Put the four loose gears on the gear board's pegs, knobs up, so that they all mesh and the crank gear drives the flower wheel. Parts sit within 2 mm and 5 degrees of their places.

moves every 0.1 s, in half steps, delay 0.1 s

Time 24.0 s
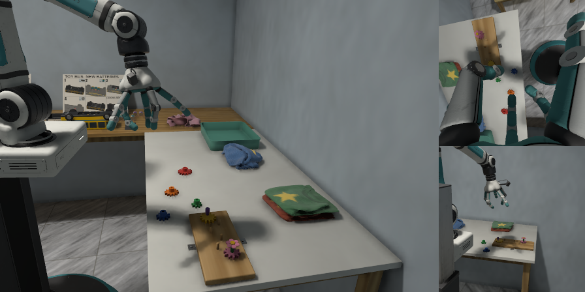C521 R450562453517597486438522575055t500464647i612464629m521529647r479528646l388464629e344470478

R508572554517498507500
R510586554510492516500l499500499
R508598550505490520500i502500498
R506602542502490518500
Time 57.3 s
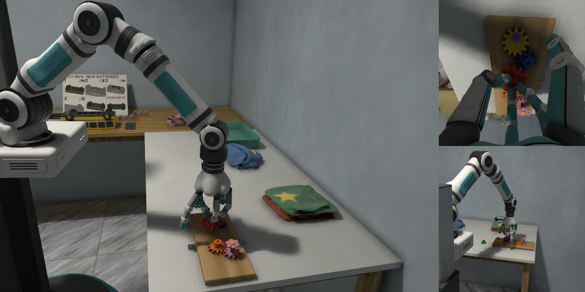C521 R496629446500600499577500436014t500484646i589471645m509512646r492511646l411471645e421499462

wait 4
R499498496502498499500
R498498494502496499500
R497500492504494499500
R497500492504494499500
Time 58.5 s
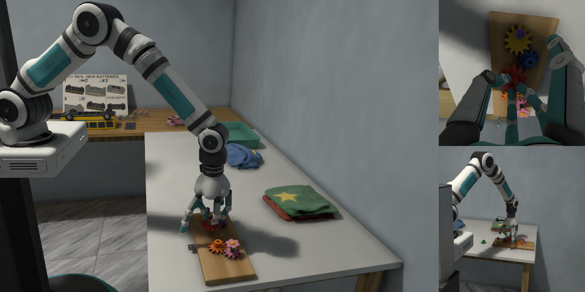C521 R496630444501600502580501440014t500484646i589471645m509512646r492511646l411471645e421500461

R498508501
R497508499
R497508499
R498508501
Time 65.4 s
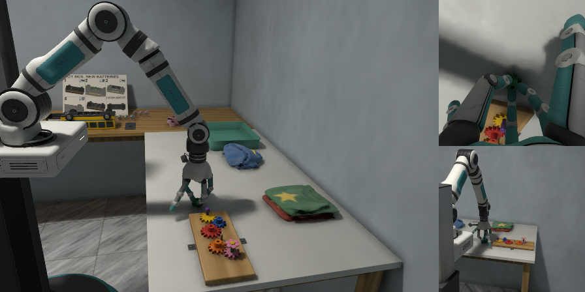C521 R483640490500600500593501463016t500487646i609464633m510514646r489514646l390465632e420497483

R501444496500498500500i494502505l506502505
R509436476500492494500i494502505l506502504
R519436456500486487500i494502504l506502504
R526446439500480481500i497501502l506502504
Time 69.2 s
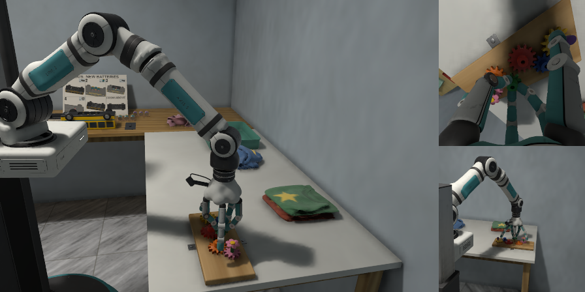C521 R503630437499600501597501526015t500488646i594469643m510514646r490514646l410471645e425505457

R498508501
R501508502
R501508502
R498508501
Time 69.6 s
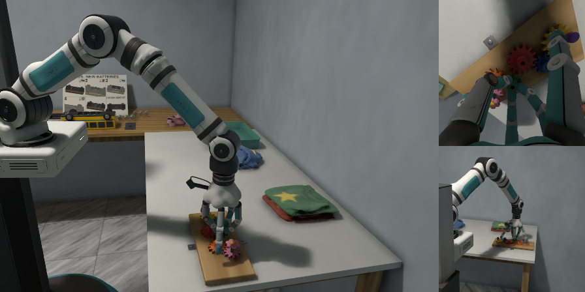C521 R503632437500600502597500523015t500488646i594469643m510514646r490514646l410471645e425507457

R498506501
R498508501
R498508501
R498508501
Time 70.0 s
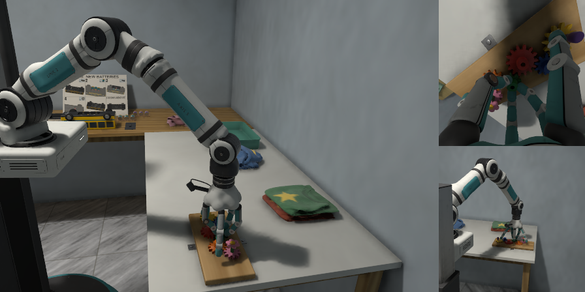C521 R503635437499600502597500523015t500488646i594469643m510514646r490514646l410471645e426508457

R498506501
R498506501499498498500
hold
R498500501500500500500
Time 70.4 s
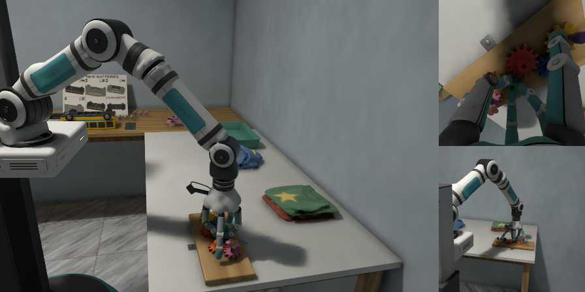C521 R503636437500600502597500524015t500488646i594469643m509514646r489514646l410471645e427509457

hold
hold
Rt500505497m496495497r505496497
R500500500t500501500m500499500r500499500
R500498500t500499500m500501500r500501500
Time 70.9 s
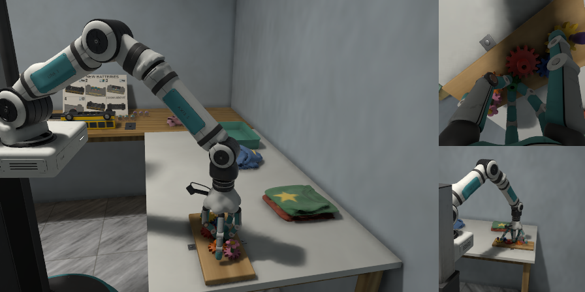C521 R503637437500600502597500524015t500487646i594469643m510514646r489514646l410471645e427509457

Rm500501500r499501500
R498496501t500500499
R498494501t500499499m501501499r500501499
Rt500495499i501500499m503504499r498504499l499500499
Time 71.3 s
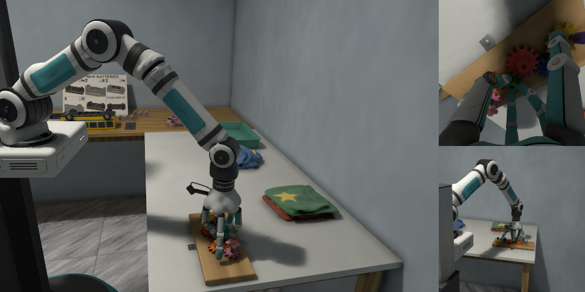C521 R503636437500600502597500524019t500485647i594469643m510515647r488516646l410471645e427509457

R497492499t500488500i510497494m505507500r495508500l488496493
R499482498t500487501i511497493m507509501r493510501l485495491
R499468498t500490501i511496492l485495490
R496452501t500495500i508497493m503504500l488496491
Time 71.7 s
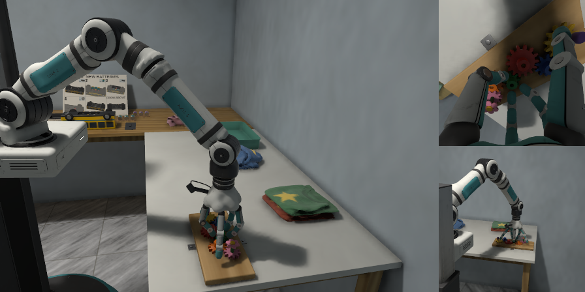C521 R503633437500600502597500524039t500473647i603467638m516522647r483523646l399467638e426507457

R491438503499500498500i507498493r500501500l491497493
R479422505496500489500i508497493r501499500l494498495
R465414508495500479500
R451422510492500471500i507498494l499500499
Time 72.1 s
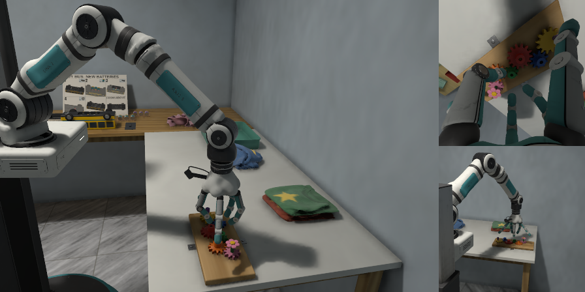C521 R501622437504600500597496524045t500470647i607465634m518524646r482526647l388464630e419498459

R441436514490500465500i503499497
R432450517491500467500i501500499
R430462517491500473500l498499498
R436476517494500481500
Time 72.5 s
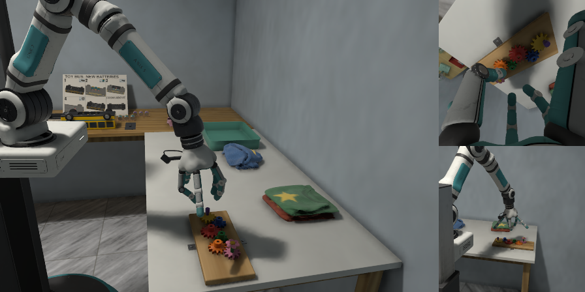C521 R488606441530595493593473525044t500470647i613463629m518524646r482525647l389464631e393478466

R444486515496500489500
R459492510498500494500l499500499
R473496507
R486498503
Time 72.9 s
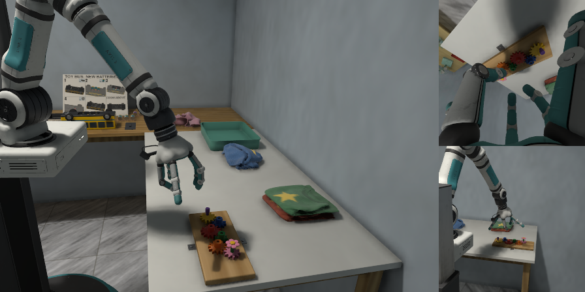C521 R478603444538592490590466526044t500470647i613463629m518524646r482525647l387463629e384474469

hold
hold
hold
hold
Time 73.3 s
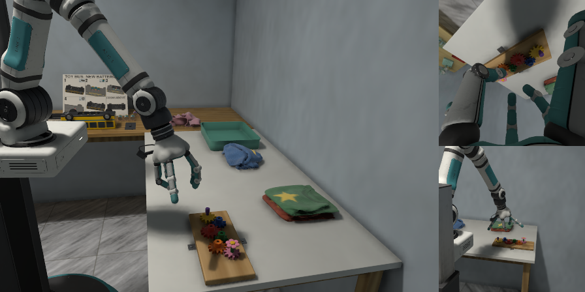C521 R477603444538592490590466526044t500470647i613463629m518524646r482525647l387463629e383474469

hold
hold
hold
hold
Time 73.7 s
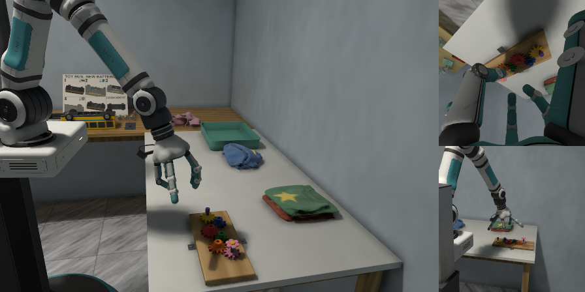C521 R477603444537592490590466526044t500470647i613463629m518524646r482525647l387463629e383474469

hold
hold
hold
hold
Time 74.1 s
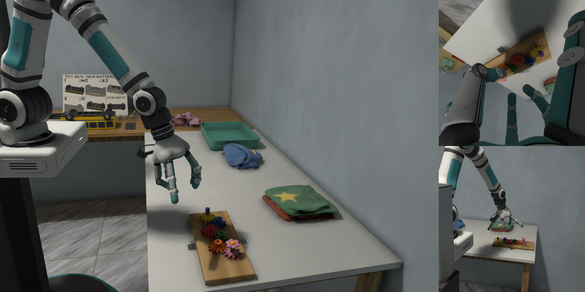C521 R477603444537592490590466526044t500470647i613463629m518524646r482525647l387463629e383474469

done
